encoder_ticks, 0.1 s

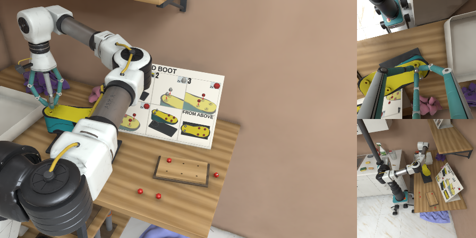R joints 102 1 -87 72 -83 96 -154, 504 170 201, 0 0 -100, 70 72 0, 14, tips 0 -14 198, 12 7 199, -10 6 198. Torso joints 308. Camera -238 -471 840, 78 19 -60, 29 -95 8
3214,2056,1060,2866,1102,3139,296,14,0,-14,198,12,7,199,-10,6,198,308

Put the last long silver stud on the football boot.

3212,2056,1061,2869,1101,3137,287,0,0,-5,195,0,-2,194,1,-1,194,308
